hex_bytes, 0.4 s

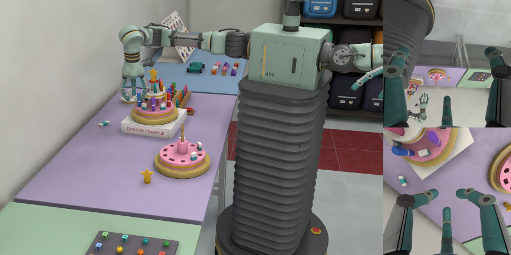R -226 623 1620, -1 100 8, 15 8 -98, 39, tips 0 -27 147, 24 14 146, -24 14 147. L 583 489 1260, -42 91 4, 38 22 -90, 142, tips 0 82 147, 71 -41 147, -71 -41 147. Base. Camera 831, 0 43 90, 100 -1 0

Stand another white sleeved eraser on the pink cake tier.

432365CEE776851DCFB9E8008008008008008008008008007FE7FC801800800800000800800800800800800800800800800800800
